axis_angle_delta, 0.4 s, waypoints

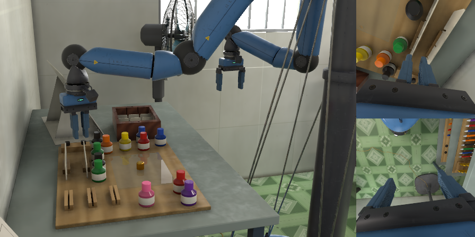R 390 -216 120, 0 0 -100, 54 84 0, 94. L 483 544 102, 0 0 -100, 45 89 0, 19. Base. Camera -396 1317 496, 54 -79 -29, -82 -57 1

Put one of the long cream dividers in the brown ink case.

right position: 0.0 0.0 0.0
left position: -0.9 6.7 -0.6; rotation: 0.01 -0.01 -1.00 13.3
base: 0.0 0.0 0.0
